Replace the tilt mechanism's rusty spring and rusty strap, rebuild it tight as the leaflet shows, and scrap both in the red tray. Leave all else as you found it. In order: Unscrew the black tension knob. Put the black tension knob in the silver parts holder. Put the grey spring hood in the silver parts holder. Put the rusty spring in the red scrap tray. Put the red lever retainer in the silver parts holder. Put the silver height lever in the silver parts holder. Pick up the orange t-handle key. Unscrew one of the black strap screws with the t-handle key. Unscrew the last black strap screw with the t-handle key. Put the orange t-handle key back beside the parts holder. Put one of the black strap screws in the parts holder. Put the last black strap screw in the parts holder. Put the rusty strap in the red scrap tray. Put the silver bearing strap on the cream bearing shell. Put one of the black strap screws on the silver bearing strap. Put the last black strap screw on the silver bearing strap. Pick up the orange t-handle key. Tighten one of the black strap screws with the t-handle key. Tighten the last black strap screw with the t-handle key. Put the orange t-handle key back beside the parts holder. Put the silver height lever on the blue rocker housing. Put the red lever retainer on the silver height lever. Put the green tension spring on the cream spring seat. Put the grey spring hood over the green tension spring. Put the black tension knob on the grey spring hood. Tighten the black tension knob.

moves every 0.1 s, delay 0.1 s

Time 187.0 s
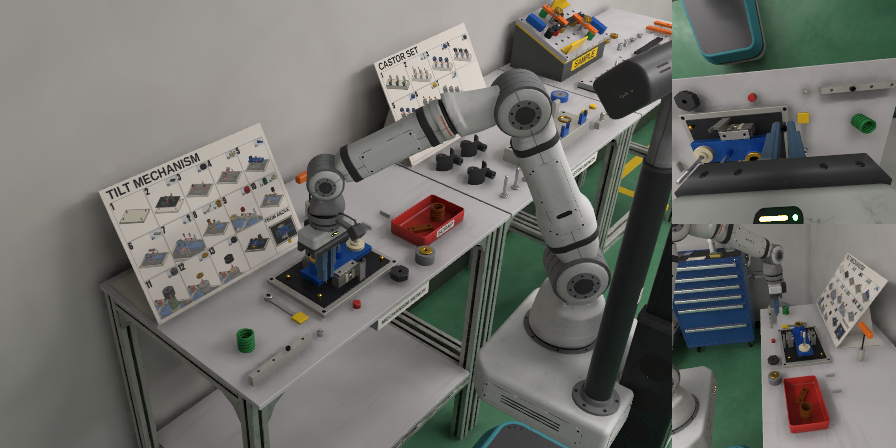C535 R497744560500600500432499426009e583647559

R522493546
R521496544
R518507537
R513518527
R507525515
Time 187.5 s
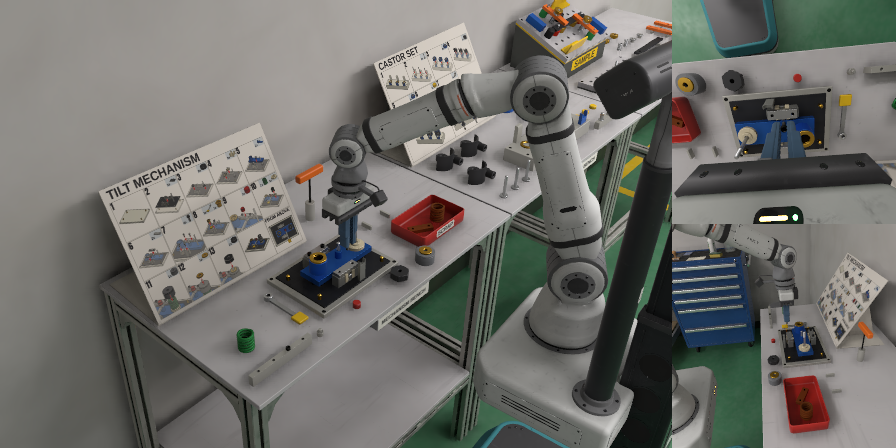C535 R507744582500600500432499426009e589645565

R503524506
R501518502
R500512501
hold
hold
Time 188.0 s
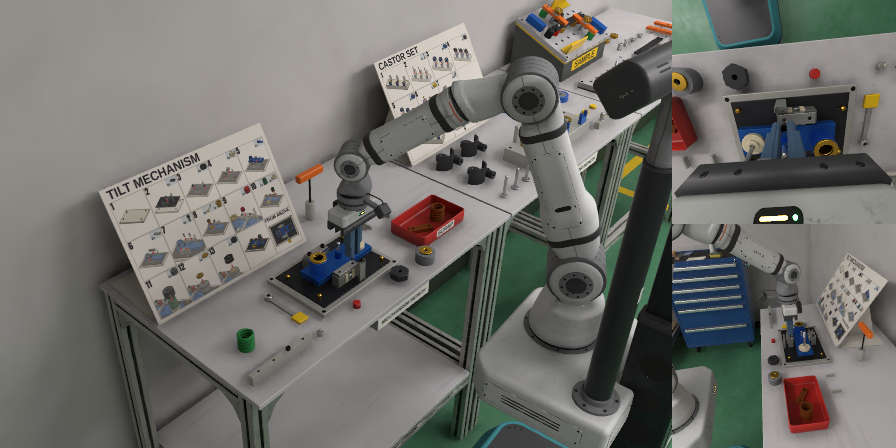C535 R509754585500600500432500426009e585646566

hold
hold
R500500500
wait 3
R500501499
R500503499
R500504500
R500505500
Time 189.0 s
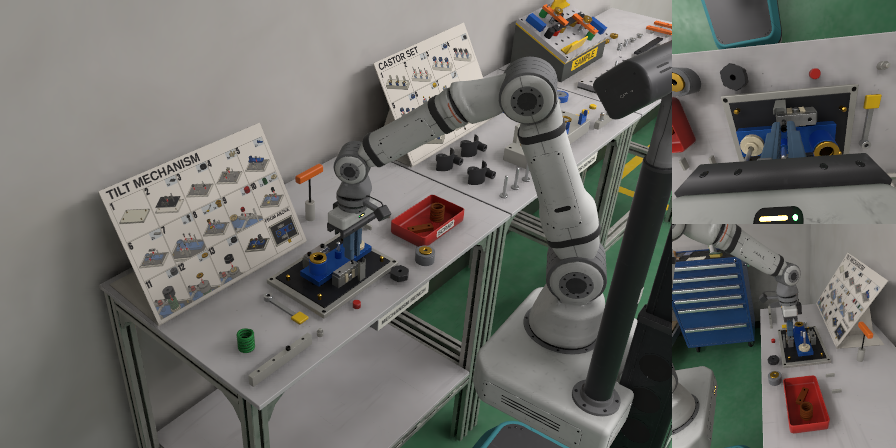C535 R508755585500600500432500426009e585646566

R500506500
R500506500
R501506500
R501505500
R500504500
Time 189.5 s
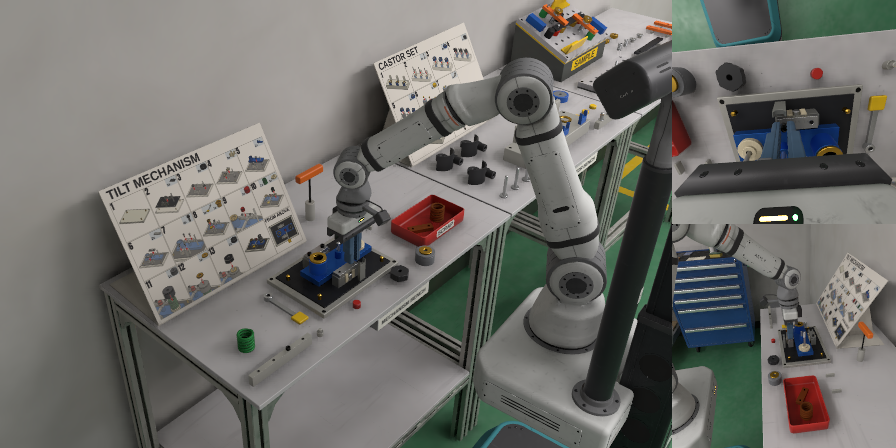C535 R509758585500600500432500426009e583647566

R500500500
hold
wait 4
R500500500500500500511
hold
hold
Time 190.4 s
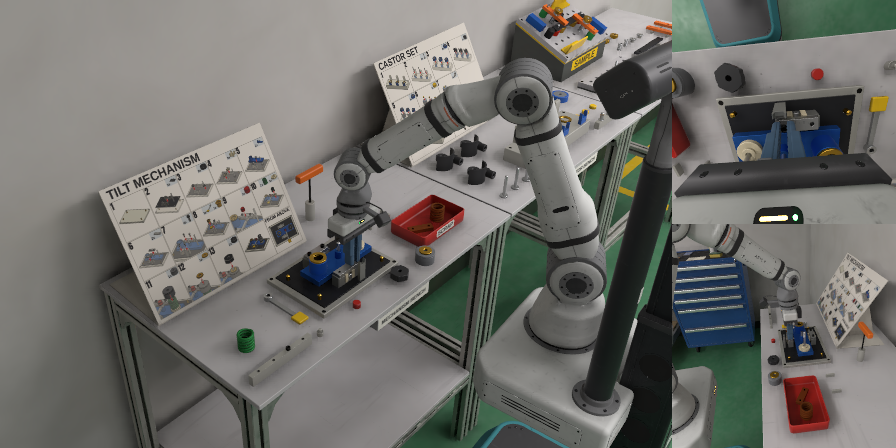C535 R509758585500600500432500426009e583647566

hold
hold
hold
R500489500
R499478498
R496471491
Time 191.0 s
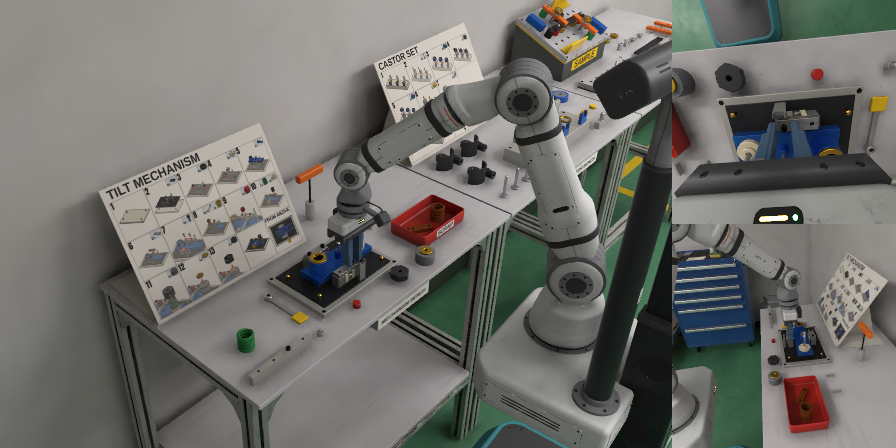C535 R508755585500600500432500426020e585646566

R490472482
R483482469
R478493460
R476501455
R475504454
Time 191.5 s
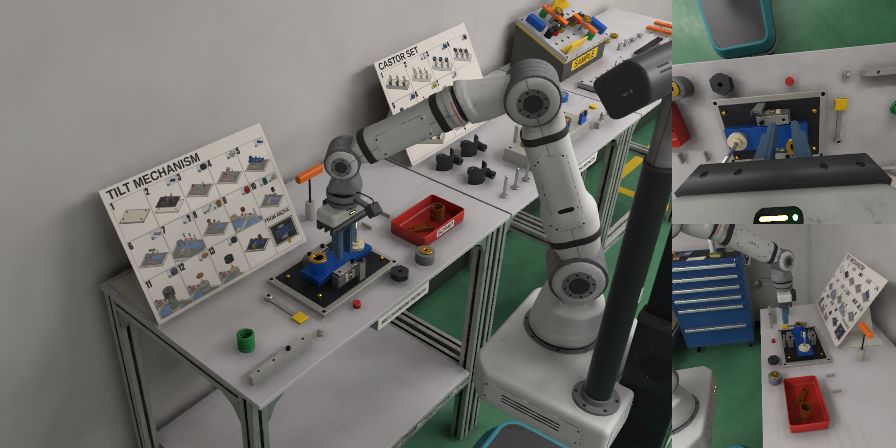C535 R501746570500600500432500426020e583647560

R475504453
R475505453
R475505454
R475505454
R475505454
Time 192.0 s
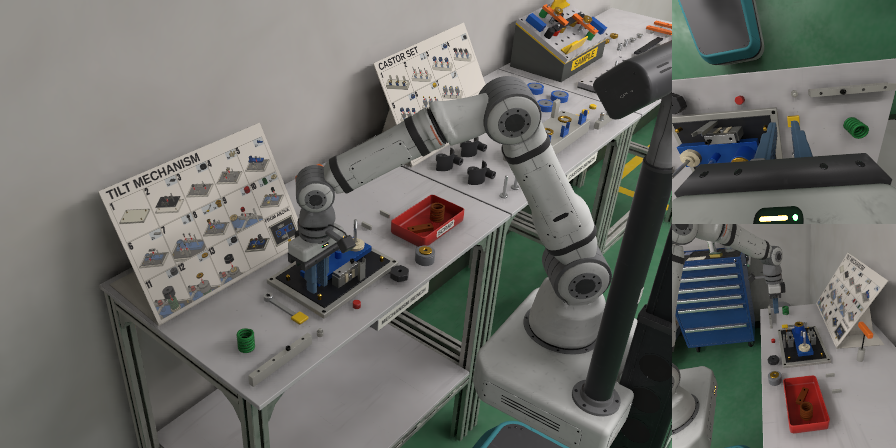C535 R487748546500600501432501426020e571653552

R476507455
R479516461
R484526470
R490529483
R496527493
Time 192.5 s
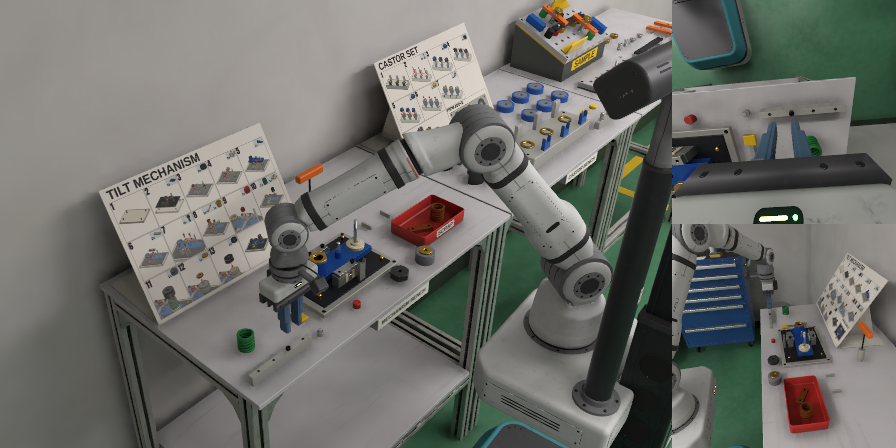C535 R477757525500600501432501426020e559662543

R499519499
R500512500
R500506500
hold
hold
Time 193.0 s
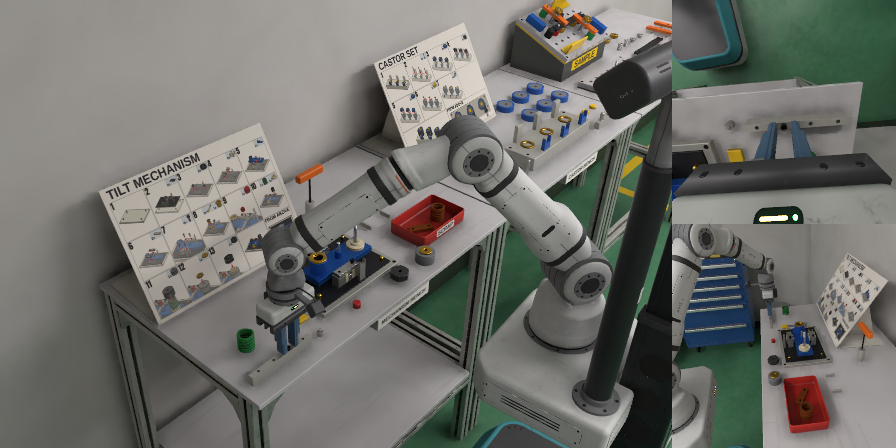C535 R476765524500600500432500426020e557663543

hold
hold
R501501500
R501502500500500500480
R500502500
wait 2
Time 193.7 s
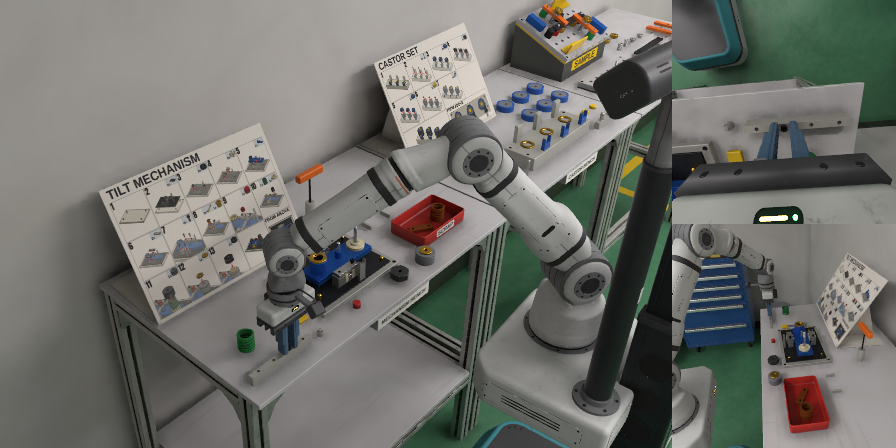C535 R476765524500600500432500426009e557664543

hold
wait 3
R500494500
R500487500
R502475502
R503467506
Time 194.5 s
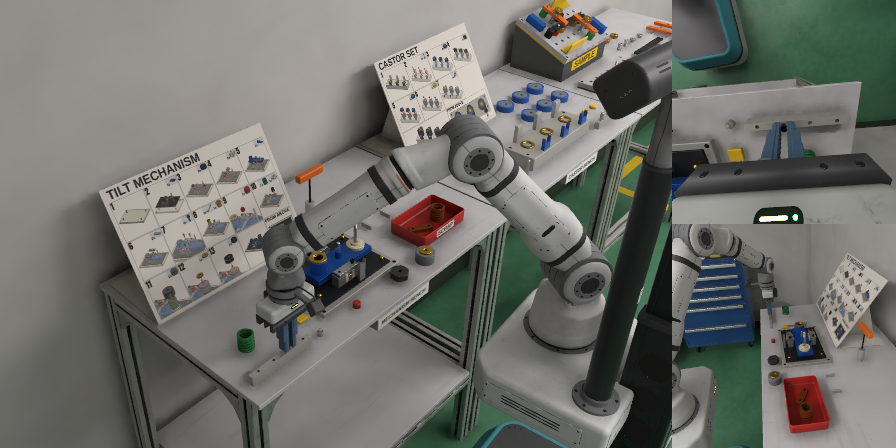C535 R476762524500600500432500426008e559662543

R508465517
R514470528
R519479537
R521487543
R522491546
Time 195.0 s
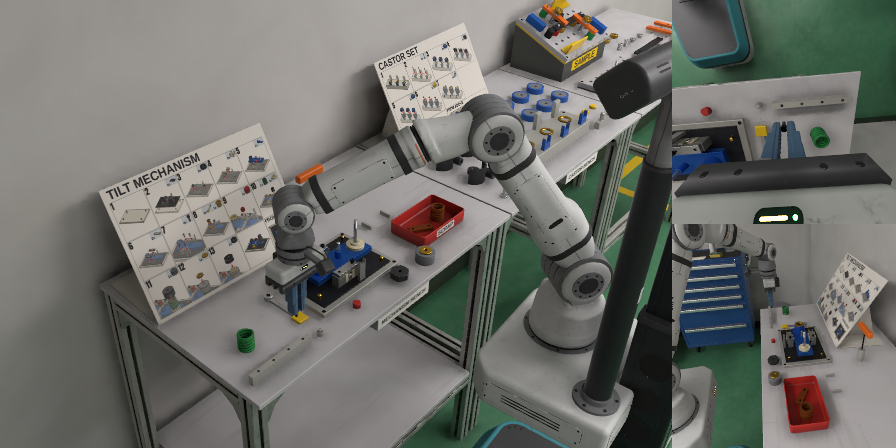C535 R483747538500600500432499426008e570653551

R522491547
R523491546
R522492546
R522493546
R521496544
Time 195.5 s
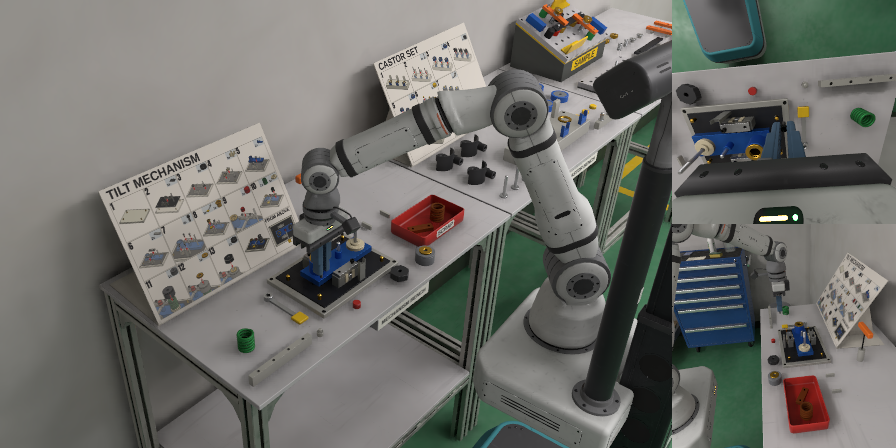C535 R494742563500600500432499426008e581647560

R517507536
R513518527
R507524515
R503524506
R500519501
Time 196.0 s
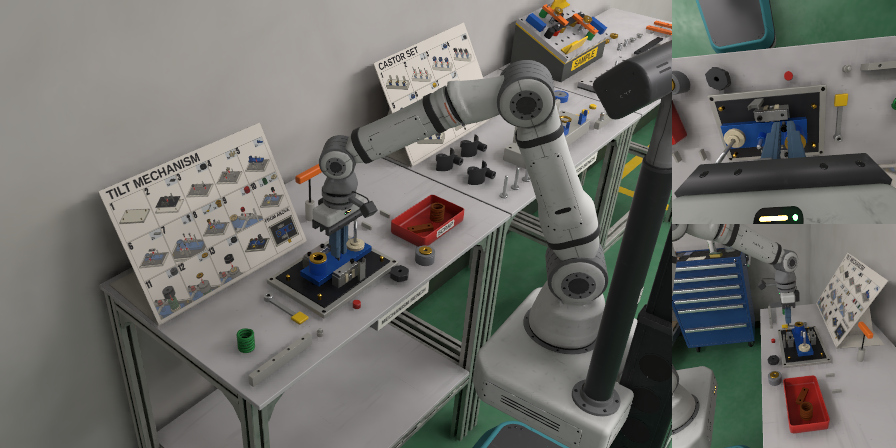C535 R501749578500600500432500426008e582647564

R500512500
hold
R500501500
hold
hold
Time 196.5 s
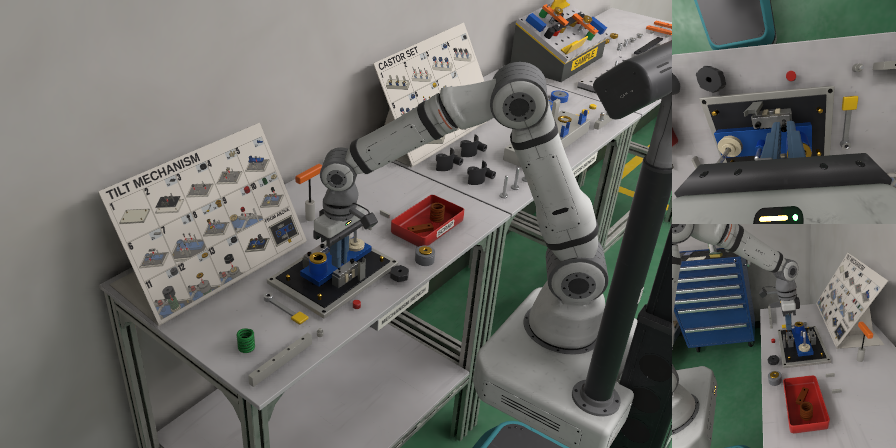C535 R501754578500600500432500426008e581648564

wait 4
R501501500
R501502500
R500504500
R500505500
R500506500
